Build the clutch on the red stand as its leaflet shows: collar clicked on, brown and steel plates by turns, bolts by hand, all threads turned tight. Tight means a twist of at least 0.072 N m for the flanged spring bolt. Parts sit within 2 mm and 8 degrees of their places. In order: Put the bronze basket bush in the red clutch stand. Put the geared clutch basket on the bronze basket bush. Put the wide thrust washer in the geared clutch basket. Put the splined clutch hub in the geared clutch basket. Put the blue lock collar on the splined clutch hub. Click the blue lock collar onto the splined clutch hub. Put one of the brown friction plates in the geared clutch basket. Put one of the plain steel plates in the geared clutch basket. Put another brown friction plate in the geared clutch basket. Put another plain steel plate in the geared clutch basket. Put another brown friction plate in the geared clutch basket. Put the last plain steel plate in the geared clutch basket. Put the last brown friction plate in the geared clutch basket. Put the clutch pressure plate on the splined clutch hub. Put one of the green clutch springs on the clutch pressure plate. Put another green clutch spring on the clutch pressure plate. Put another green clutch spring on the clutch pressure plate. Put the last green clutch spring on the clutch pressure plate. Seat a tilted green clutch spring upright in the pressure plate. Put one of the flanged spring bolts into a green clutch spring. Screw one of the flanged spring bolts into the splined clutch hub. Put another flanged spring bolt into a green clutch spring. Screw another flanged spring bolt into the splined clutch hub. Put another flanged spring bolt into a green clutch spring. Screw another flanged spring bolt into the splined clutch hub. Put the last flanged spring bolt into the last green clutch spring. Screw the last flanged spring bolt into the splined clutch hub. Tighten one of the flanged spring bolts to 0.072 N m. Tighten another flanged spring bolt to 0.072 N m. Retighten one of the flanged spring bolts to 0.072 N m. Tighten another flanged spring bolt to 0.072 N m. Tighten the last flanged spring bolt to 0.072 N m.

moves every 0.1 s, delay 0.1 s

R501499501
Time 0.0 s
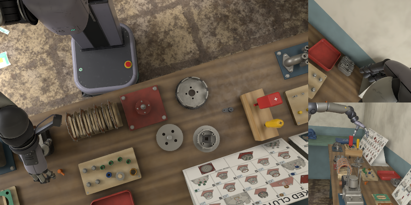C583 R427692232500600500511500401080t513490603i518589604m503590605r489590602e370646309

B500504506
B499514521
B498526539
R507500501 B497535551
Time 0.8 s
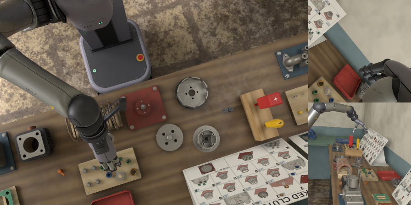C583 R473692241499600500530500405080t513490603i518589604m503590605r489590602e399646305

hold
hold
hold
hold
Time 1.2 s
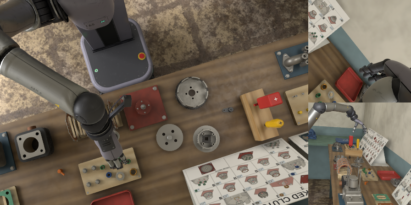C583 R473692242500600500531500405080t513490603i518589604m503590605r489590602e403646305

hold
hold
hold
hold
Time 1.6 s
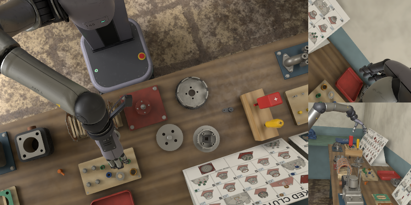C583 R474692242500600500531500405080t513490603i518589604m503590605r489590602e403646305

Rr500499500
Ri501500500m501500500r500483501
Ri502500500r501456489
Rm502500500r502446464
Rr502462455
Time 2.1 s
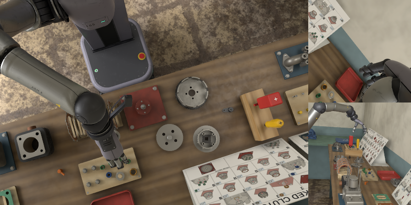C583 R474692242500600500531500405080t513490603i519589604m504590605r490572603e403646305

Rr501485464
hold
Rr500500494
hold
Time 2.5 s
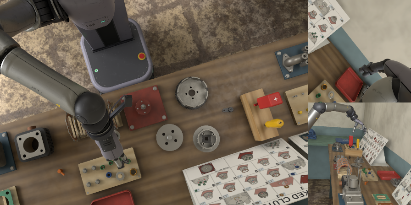C583 R474692242500600500531500405080t513489603i520589604m505590605r491533558e403646305

R501501502501499500500
R503506504502496501500e496506493
R504514507504493501500e491512485
R505520509506489501500e486521477
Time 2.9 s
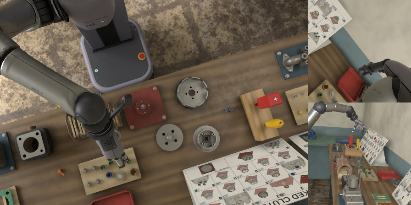C583 R474693243499600502534502406080t513489603i520589604m505590605r491534555e403646304

R504523511507486500500e480529471
R500524511508483499500e475538467
R494522508507483498500e469545467
R485518503505484496500e465552469
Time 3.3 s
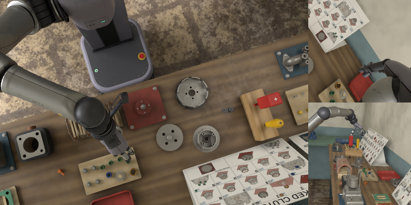C583 R475701247498599510549510414080t513489603i520589604m505590605r491534555e397655295

R475514496502487495500e461557475
R463511489499491495500e458559483
R452509483496495496500e457558492
R444508479494500498500e459553500
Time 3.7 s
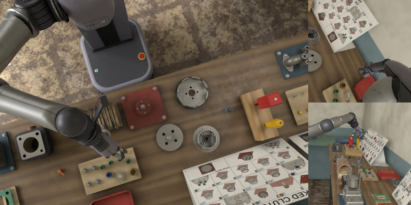C583 R466706245502599512562508422080t513489603i520589604m505590605r491534555e384674286

R439508479494503500500e461547507
R439507481494505502500e467539510
R444506484494506503500e471529513
R453504488495506503500e478521512
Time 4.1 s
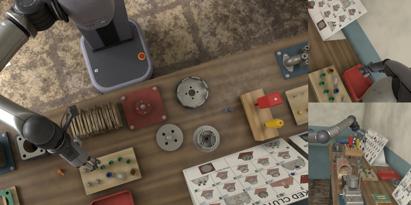C583 R446709237503600505560502420080t513489603i520589604m505590605r491534555e370691287

R466502493496505503500e484514510
R481501497e491508506
Re497503502
hold
